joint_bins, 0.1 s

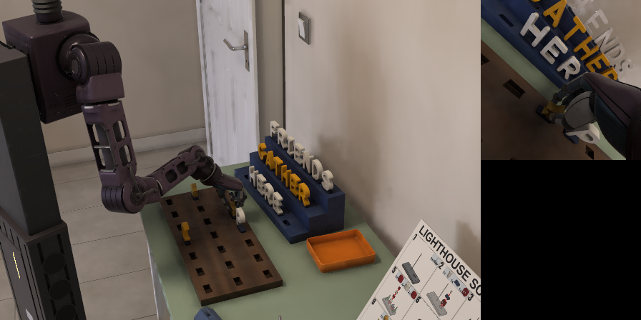R joints -9 16 -16 102 -19 -63 46, 399 -209 55, 1 -11 -99, 93 -36 5, 8, tips 13 27 105, 24 46 105, 4 48 105, -8 34 52, -17 33 47. Torso joints 809. Base. Camera -541 -1447 1063, 54 69 -48, 77 -64 -4

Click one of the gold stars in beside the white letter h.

128 128 128 129 128 128 128 0 128 128 128 128 128 128 128 128 128 128 128 128 128 128 127 128 128 128 128
